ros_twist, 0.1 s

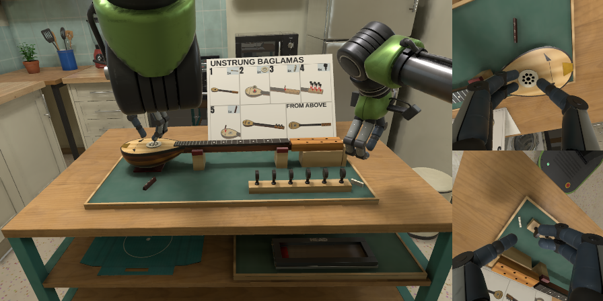R 476 -108 991, 0 0 -100, -69 73 0, 30, tips 0 -24 130, 12 23 131, -12 23 131. L 601 410 1003, 0 0 -100, 36 93 0, 28, tips 0 23 145, 12 -22 146, -12 -22 147. Base. Camera -102 162 1289, 90 6 -44, 4 -100 -5

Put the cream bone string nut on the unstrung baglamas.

right_twist: {linear: {x: 0.000, y: 0.000, z: 0.000}, angular: {x: 0.00, y: 0.00, z: 0.00}}
right_gripper: {position: 0.029}
right_thumb: {thumb_x: 0.000, thumb_y: 0.000, thumb_z: 0.000}
right_index: {index_x: 0.000, index_y: 0.000, index_z: 0.000}
right_middle: {middle_x: 0.000, middle_y: 0.000, middle_z: 0.000}
left_twist: {linear: {x: 0.000, y: 0.000, z: 0.000}, angular: {x: 0.00, y: 0.00, z: 0.00}}
left_gripper: {position: 0.034}
left_thumb: {thumb_x: 0.000, thumb_y: 0.000, thumb_z: 0.000}
left_index: {index_x: 0.000, index_y: 0.000, index_z: 0.000}
left_middle: {middle_x: 0.000, middle_y: 0.000, middle_z: 0.000}
cmd_vel: {linear: {x: 0.000, y: 0.000}, angular: {z: 0.00}}
